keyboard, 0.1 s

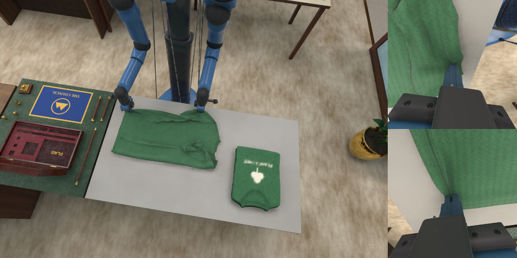R -374 1380 701, 1 100 0, -16 0 -99, 3. L 103 1380 707, 0 100 0, 16 0 99, 0. Base. Camera 1396, 4 92 38, 100 -4 0

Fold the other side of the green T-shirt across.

R> s1 x1 L> s1 z2
